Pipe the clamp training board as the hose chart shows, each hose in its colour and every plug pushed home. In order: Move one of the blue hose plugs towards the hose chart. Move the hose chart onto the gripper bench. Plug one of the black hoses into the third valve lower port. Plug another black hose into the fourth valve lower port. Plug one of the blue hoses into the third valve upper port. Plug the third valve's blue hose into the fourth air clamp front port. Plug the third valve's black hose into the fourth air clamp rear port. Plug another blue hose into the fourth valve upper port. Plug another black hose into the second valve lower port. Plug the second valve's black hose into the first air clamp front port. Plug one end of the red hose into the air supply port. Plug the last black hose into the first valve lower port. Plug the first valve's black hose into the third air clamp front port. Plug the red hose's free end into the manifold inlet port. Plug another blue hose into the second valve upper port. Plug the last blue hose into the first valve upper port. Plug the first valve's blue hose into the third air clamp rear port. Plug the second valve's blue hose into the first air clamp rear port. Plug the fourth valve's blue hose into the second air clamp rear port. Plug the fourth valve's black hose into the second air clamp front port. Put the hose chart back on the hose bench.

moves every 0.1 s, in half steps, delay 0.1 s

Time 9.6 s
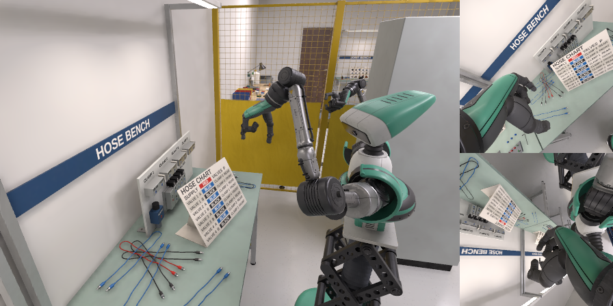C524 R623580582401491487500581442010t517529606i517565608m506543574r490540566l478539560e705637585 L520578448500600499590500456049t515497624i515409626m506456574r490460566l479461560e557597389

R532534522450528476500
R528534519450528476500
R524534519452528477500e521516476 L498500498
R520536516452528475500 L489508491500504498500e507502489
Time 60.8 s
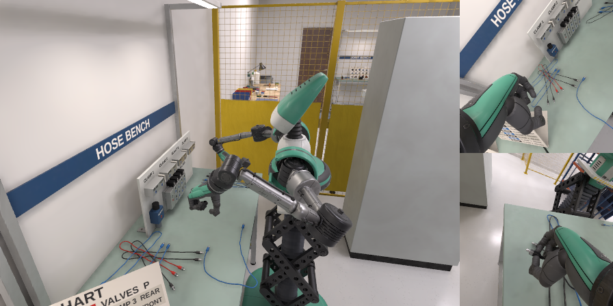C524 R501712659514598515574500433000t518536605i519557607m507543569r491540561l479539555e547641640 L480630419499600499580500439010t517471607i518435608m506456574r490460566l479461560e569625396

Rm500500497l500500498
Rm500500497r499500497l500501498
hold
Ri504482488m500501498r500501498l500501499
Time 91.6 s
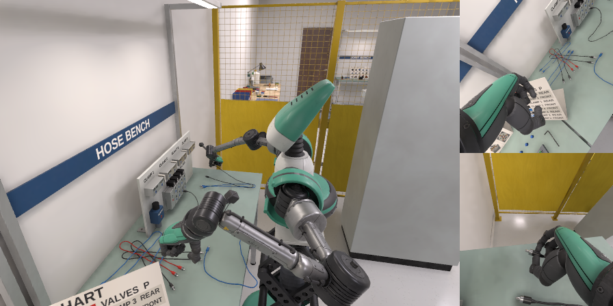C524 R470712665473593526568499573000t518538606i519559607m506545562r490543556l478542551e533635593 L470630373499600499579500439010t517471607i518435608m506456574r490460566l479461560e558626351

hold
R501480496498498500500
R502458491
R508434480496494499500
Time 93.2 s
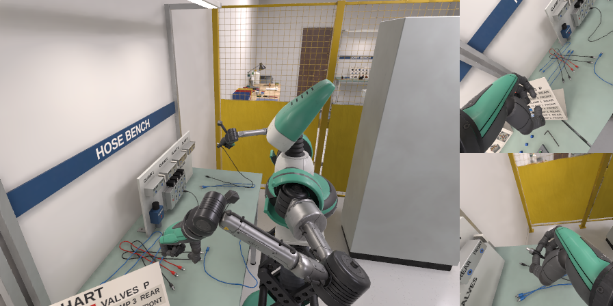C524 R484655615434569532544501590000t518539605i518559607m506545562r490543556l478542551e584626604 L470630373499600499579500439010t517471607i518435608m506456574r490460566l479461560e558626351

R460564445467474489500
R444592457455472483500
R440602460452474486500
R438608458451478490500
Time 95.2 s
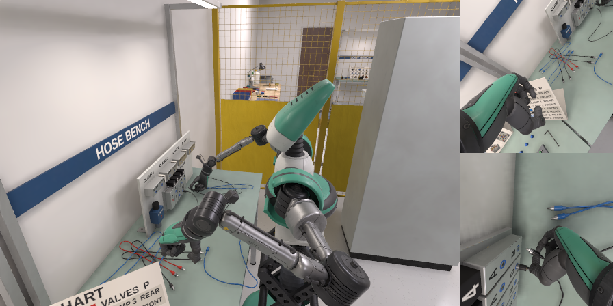C524 R439714587429546446516584551000t519538606i519559607m506546561r490543555l478543550e545631599 L470630373499600499579500439010t517471607i518435608m506456574r490460566l479461560e558626351

hold
R500500500
hold
hold
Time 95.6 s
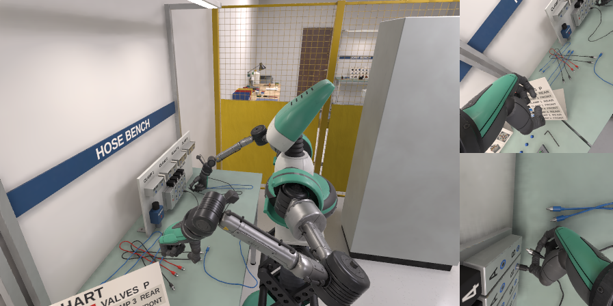C524 R439714587429546446516584551000t519538606i519559607m506546562r490543555l478542550e545631599 L470630373499600499579500439010t517471607i518435608m506456574r490460566l479461560e558626351

hold
hold
hold
hold
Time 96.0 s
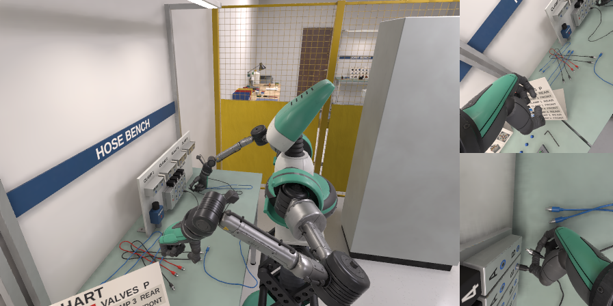C524 R439714587429546446516584551000t519538606i519559607m506546562r490543555l478542550e545631599 L470630373499600499579500439010t517471607i518435608m506456574r490460566l479461560e558626351

R496498501
R490498502
R486496501
R486496501
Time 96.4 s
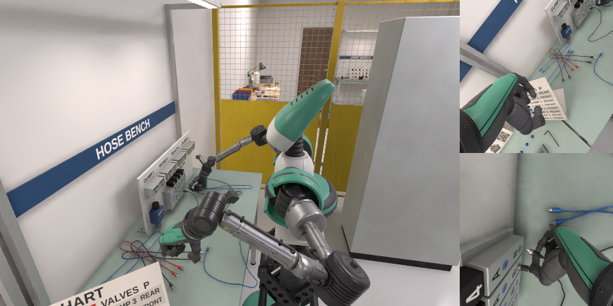C524 R438714588429546446516584551000t519538606i519559607m506546562r490543555l478542550e543631599 L470630373499600499579500439010t517471607i518435608m506456574r490460566l479461560e558626351

hold
hold
hold
hold
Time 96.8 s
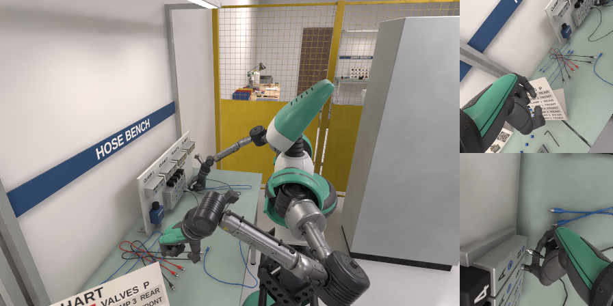C524 R437713588429546446516584551000t519538606i519559607m506546562r490543555l478542550e542631599 L470630373499600499579500439010t517471607i518435608m506456574r490460566l479461560e558626351

hold
hold
hold
hold
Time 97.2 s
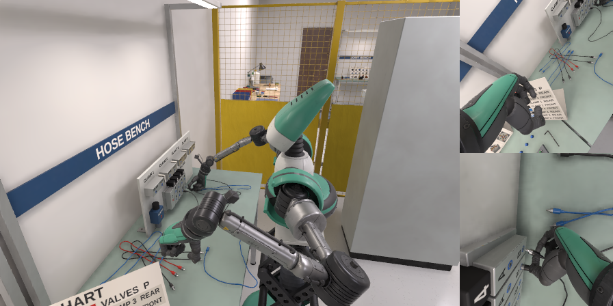C524 R437713588429546446516584551000t519538606i519559607m506546562r490543555l478542550e542631599 L470630373499600499579500439010t517471607i518435608m506456574r490460566l479461560e558626351

hold
hold
hold
hold
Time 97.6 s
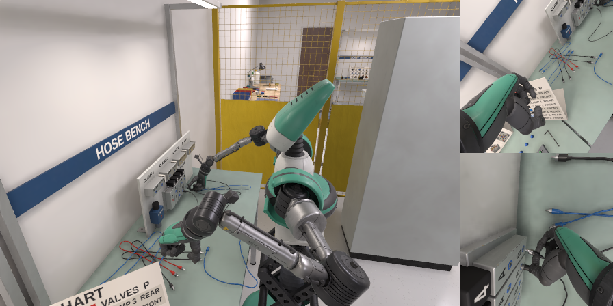C524 R437713588429546446516584551000t519538606i519559607m506546562r490543555l478542550e542631599 L470630373499600499579500439010t517471607i518435608m506456574r490460566l479461560e558626351

R498500500
R494502501
R492502500
R494500499
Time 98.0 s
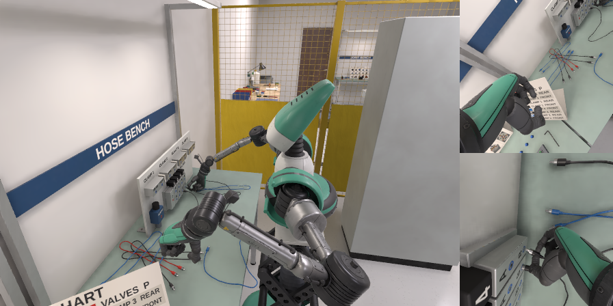C524 R436714588429546446516584551000t519538606i519559607m506546562r490543555l478542550e541631598 L470630373499600499579500439010t517471607i518435608m506456574r490460566l479461560e558626351

R494500501
R495500503
R495498505t500510495i501490494r500500501l501500501
R496496509
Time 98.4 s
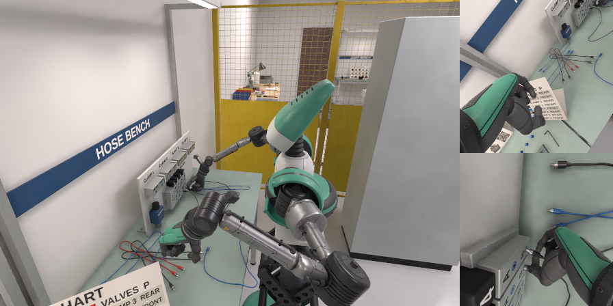C524 R435714588429546446516584551000t518538606i518559607m506546562r490543555l478542550e541632598 L470630373499600499579500439010t517471607i518435608m506456574r490460566l479461560e558626351

R498496509t501512494i502488493
R498496511t502514493i503486492
R498496509t503516491i503485490
R498494511t504518489i504483488
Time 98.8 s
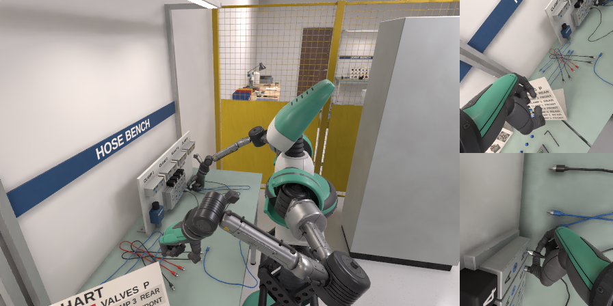C524 R435713589429546446516584551000t517538606i519559608m506546562r490543556l478542551e541632598 L470630373499600499579500439010t517471607i518435608m506456574r490460566l479461560e558626351

R496494511t504519488i504481487
R496492511i503481486
R496494509500502502500
Rt504520487i504482488
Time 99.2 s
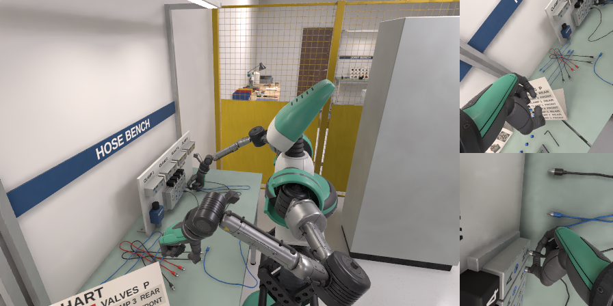C524 R435712590429546446516584551000t516538606i518559608m506546562r490543556l478542551e541632598 L470630373499600499579500439010t517471607i518435608m506456574r490460566l479461560e558626351

hold
hold
hold
R491498508
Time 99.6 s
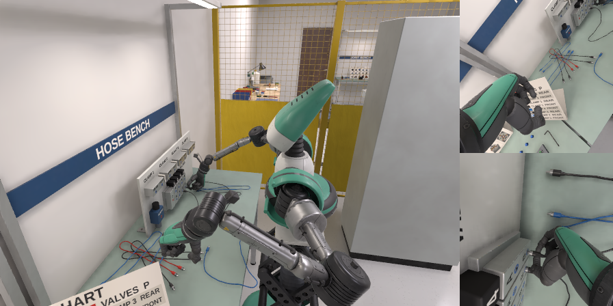C524 R435712590429546446516584551000t516538606i518560608m506546562r490543556l478542551e541632598 L470630373499600499579500439010t517471607i518435608m506456574r490460566l479461560e558626351

R488498509
R484498510
R482496510
R479496508
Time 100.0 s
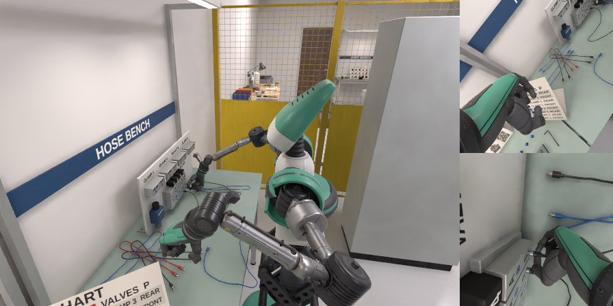C524 R434712591429546447516584551000t515539606i518560608m506546562r490543556l478542551e540632597 L470630373499600499579500439010t517471607i518435608m506456574r490460566l479461560e558626351

R479498507
hold
hold
R491498506
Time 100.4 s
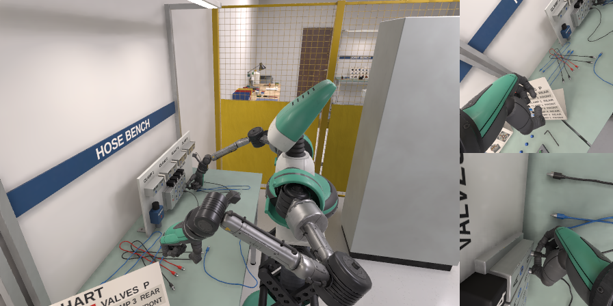C524 R433712591429546447516584551000t514539605i518560608m506546562r490543556l478542551e539633597 L470630373499600499579500439010t517471607i518435608m506456574r490460566l479461560e558626351

R495498505
R501498504
R505498503
R506498501
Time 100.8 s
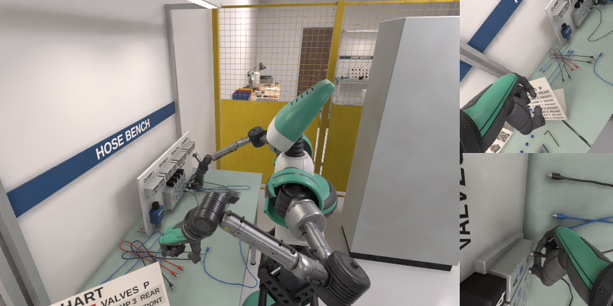C524 R433712591429546447516584551000t515539606i518560608m506546562r490543556l478542551e540632597 L469630373500600499579500439010t517471607i518435608m506456574r490460566l479461560e558626351

R504498501
hold
hold
hold
hold
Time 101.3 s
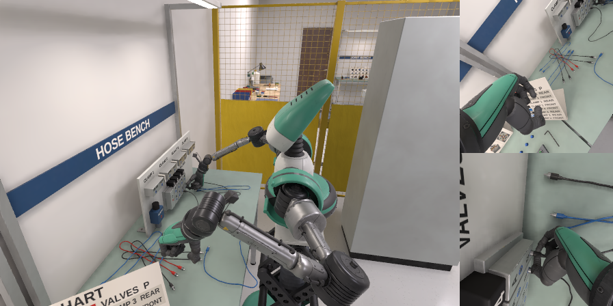C524 R433712591429545447515584551000t515539606i518560608m506546562r490543556l478542551e540632598 L469630373500600499579500439010t517471607i518435608m506456574r490460566l479461560e558626351

hold
hold
R502498500
hold
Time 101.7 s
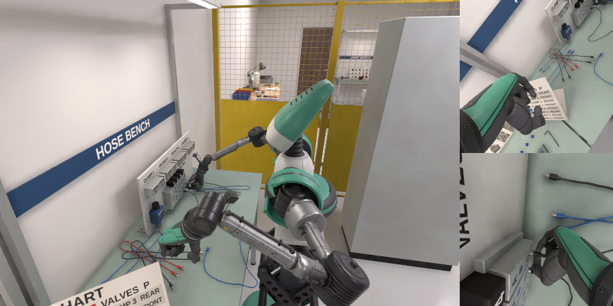C524 R433712591429545447515584551000t515539606i518560608m506546562r490543556l478542551e540632597 L469630373500600499579500439010t517471607i518435608m506456574r490460566l479461560e558626351

hold
hold
R502498500
hold
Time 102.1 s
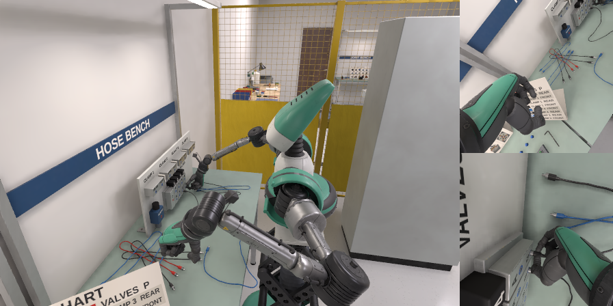C524 R433712591429546447516584551000t515539606i518560608m506546562r490543556l478542551e540632597 L469630373500600499579500439010t517471607i518435608m506456574r490460566l479461560e558626351

hold
hold
Ri504480487
Rt504516489i503483489m500499502r500499501l500500501
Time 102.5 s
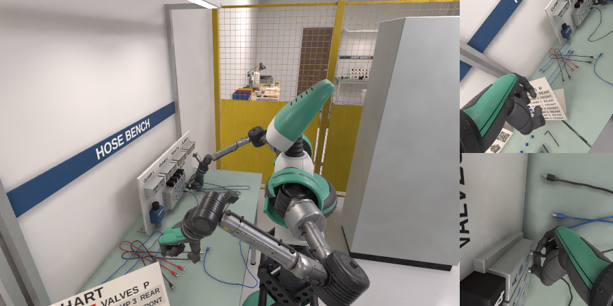C524 R433712591429546447516584551000t515539606i518560608m506546562r490543556l478542551e540632597 L469630373500600499579500439010t517471607i518435608m506456574r490460566l479461560e558626351

Rt503504497i501493495m500498506r500500503l501498503
Rt501493501i499502499m500499507r500498508l501498507
Rt501490501i498505499m500498508r500498505l501498507
Rt501489501i499506500m500500506r500499503
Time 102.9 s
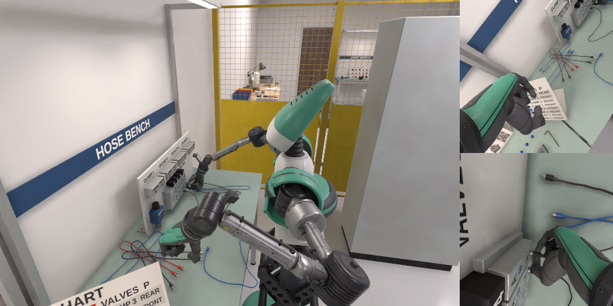C524 R433712591429546447516584551001t517536606i518561608m506544569r490542562l479540556e540632598 L469630373500600499579500439010t517471607i518435608m506456574r490460566l479461560e558626351

R500500500t500494500m500500504r500500502
Rt500499500i500501500r500500502l500500501
Rr500500502
R513498503502500500500
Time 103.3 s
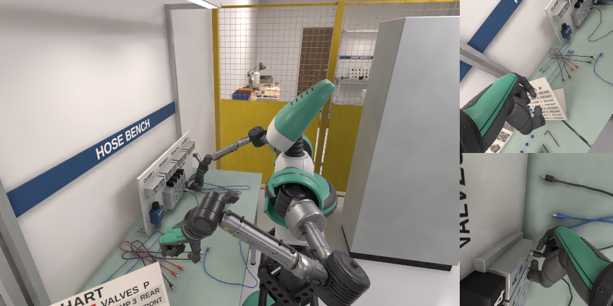C524 R433712591429545447516584551011t517528607i517566608m506543574r490541564l479539559e540632597 L470630373499600499579500439010t517471607i518435608m506456574r490460566l479461560e558626351

R531492510507498496500r500499501
R547488521516498490500r500499501
R553484530528498486500
R556484543541498479500
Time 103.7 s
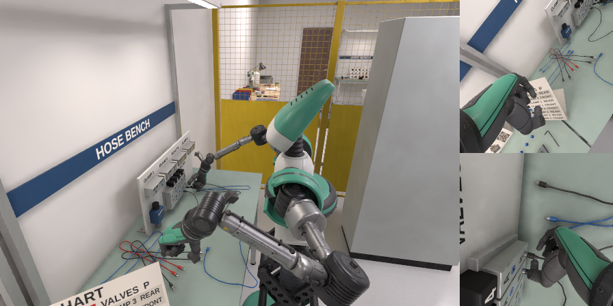C524 R440711594431553450519579558011t517529607i518566608m506543574r490540566l479539559e546628600 L470630373500600499579500439010t517471607i518435608m506456574r490460566l479461560e558626351

R560484559550498475500
R557488576553498472500
R551494587553498472500
R538502590555496472500
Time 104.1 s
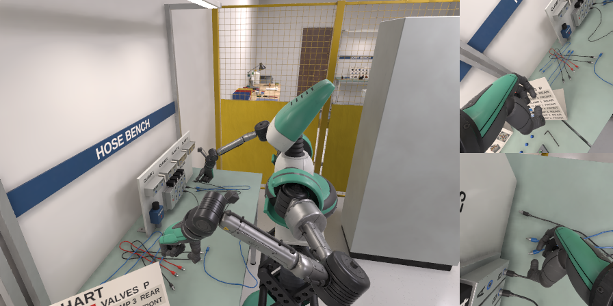C524 R452709607443577471529551581010t517529607i518566608m506543574r490540566l479539559e550624602 L470630373499600499579500439010t517471607i518435608m506456574r490460566l479461560e558626351

R524510585555496472500
R510518567552498475500e458510484
R501526551544498478500e451528482
R491532535533500483500e455532479
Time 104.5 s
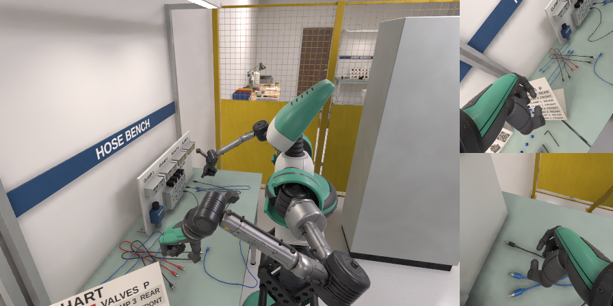C524 R458712624459591501532514594010t517529607i518566608m506543574r490540566l479539559e543626599 L470630373499600499579500439010t517471607i518435608m506456574r490460566l479461560e558626351

R485534524520500490500
R486524513509500496500
R493512506504500499500
hold
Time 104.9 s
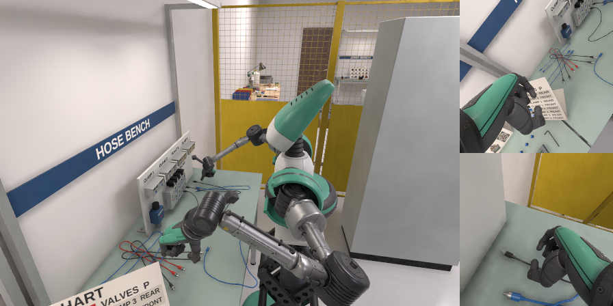C524 R455718629465593512532500595010t517529607i518566608m506543574r490540566l479539559e537630596 L469630373500600499579500439010t517471607i518435608m506456574r490460566l479461560e558626351

hold
R512492491500498500500
R520484479500496498500
R514476460500492498500
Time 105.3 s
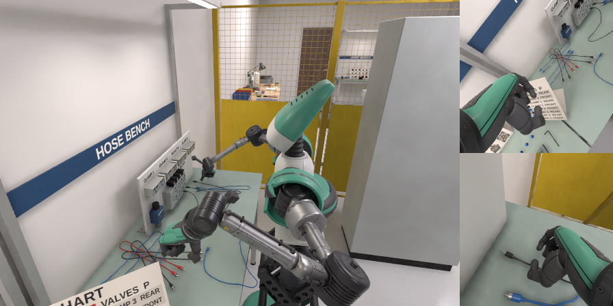C524 R457717628465593512532499595010t517529607i518566608m506543574r490540566l479539559e540629597 L469630373500600499579500439010t517471607i518435608m506456574r490460566l479461560e558626351

R500478441500488498500
R484490432500486500500
R474508434500486500500
R476522452500490500500
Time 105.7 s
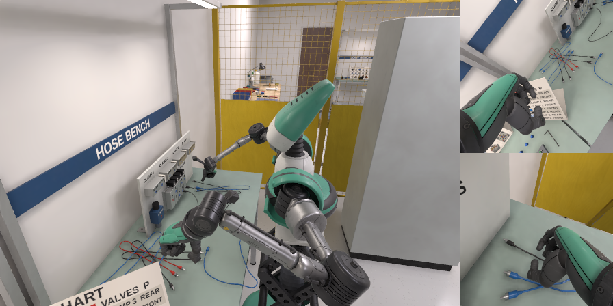C524 R456714616464593510524499597010t517529607i518566608m506543574r490540566l479539559e539628597 L470630373499600499579500439010t517471607i518435608m506456574r490460566l479461560e558626351

R484528473500494500500
R494518489
hold
R500498500
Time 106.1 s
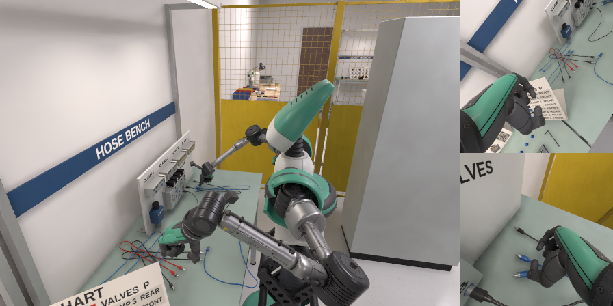C524 R453718611464593508520499598010t517529607i518566608m506543574r490540566l479539559e536629596 L469630373500600499579500439010t517471607i518435608m506456574r490460566l479461560e558626351

hold
R498502500500498500500t500502500i500497500
R488510501t500505500i500495500
R480520502
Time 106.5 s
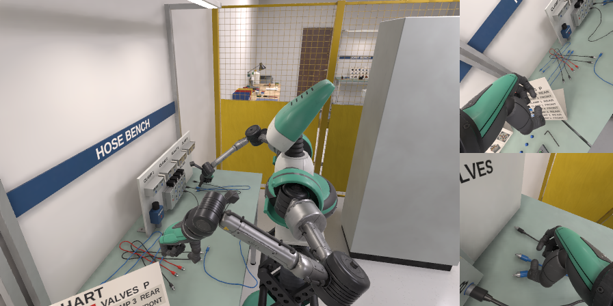C524 R453719611464593508519499598009t517530607i518564608m506543574r490540566l479539559e536630595 L470630373499600499579500439010t517471607i518435608m506456574r490460566l479461560e558626351

R474518503498500502500i501495500
R475514505i501495500
R482512504t500501500i501495500
R494516501500498500500t500502500i500495500
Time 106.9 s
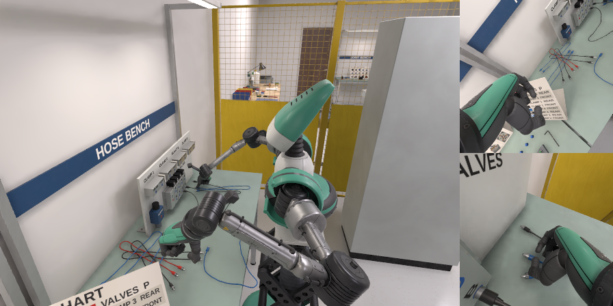C524 R447722612463593507519500598001t517534607i519558608m506543574r490540566l479539559e531632592 L469630373499600499579500439010t517471607i518435608m506456574r490460566l479461560e558626351

R500516502t500503500i500495500
R500514502t500503500i500495500
Rt500503500
R500506500t501502498i501497498
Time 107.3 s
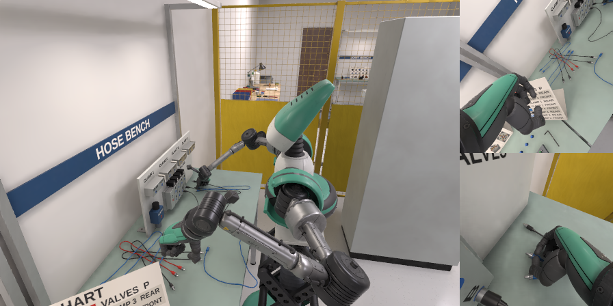C524 R447725612463593507518500598000t517536607i519552608m507543574r490540566l479539559e531634592 L470630373499600499579500439010t517471607i518435608m506456574r490460566l479461560e558626351

R488508502t501503497m500500499r500500499l500500499
R477508507t501504497i501497498m500500498r500500498l500500498
R471504508t500504499
R473504508i500498501m500500498r500501498
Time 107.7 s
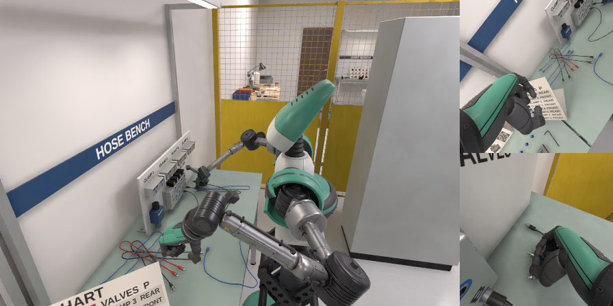C524 R444725613463593507518500598000t518538605i520549605m507543573r490540564l478539558e528635590 L470630373499600499579500439010t517471607i518435608m506456574r490460566l479461560e558626351

R480504504
R490502500
R498490500i500498500l501500499
R502476500t500505498
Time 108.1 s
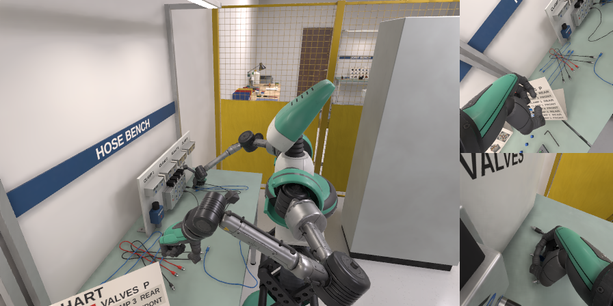C524 R441725613463593507518500598000t518538606i520549606m507543571r490541563l478539557e526635588 L470630373499600499579500439010t517471607i518435608m506456574r490460566l479461560e558626351

R522470495t500501499i499502500l501500500e518470519
R541476489t500495501i498510501m500500502r500500502l500500502e530472526
R537488492t500491502i498514501
R516496497t500491502i498512501m500500502l500500502
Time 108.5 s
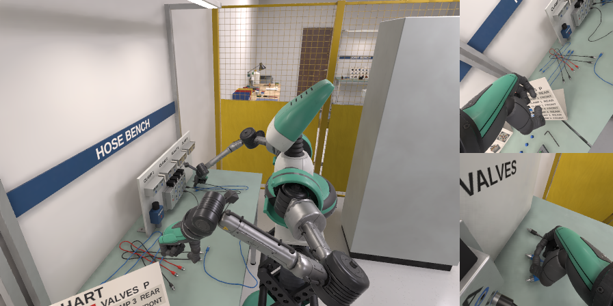C524 R446720612463593507518500598000t517536606i519555607m507543572r490541564l479539558e531631593 L469630373500600499579500439010t517471607i518435608m506456574r490460566l479461560e558626351

Rm500500502r500499501
Rt500498499r500499501
R497502503i500501500
R486516509500498500500
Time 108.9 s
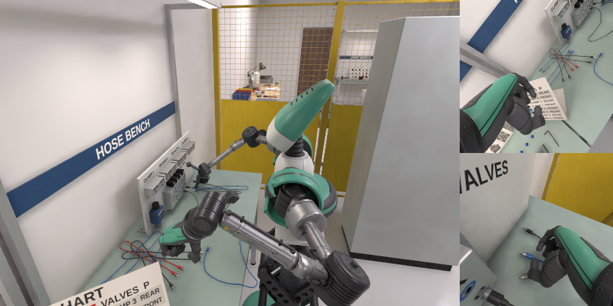C524 R447720612463593507518500598010t517529607i517565608m507543574r490540566l479539559e531631593 L469630373500600499579500439010t517471607i518435608m506456574r490460566l479461560e558626351

R477532517502496498500
R481536514502496498500
R491530506
R498518500
